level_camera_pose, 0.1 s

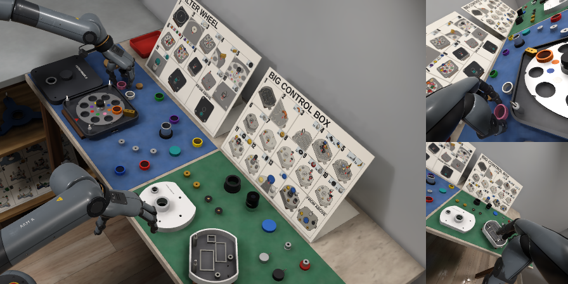R -115 1107 811, 0 100 0, 94 0 35, 96, tips 17 -13 122, 29 106 123, 6 107 125, -18 107 121. L -204 1300 1537, 0 100 0, -98 0 17, 17, tips 17 -23 124, 26 -69 125, 6 -43 75, -13 -41 67. Base. Camera 2180, 6 71 70, 100 -8 0
R471777453500600500594500535096t500500500i500500500m500500500r500500500 L449825634500600500402500517017t500500500i500500500m500500500r500500500 B500500500

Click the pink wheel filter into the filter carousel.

L449825634500600500402500517000t500496499i499506498m500500499r500500499
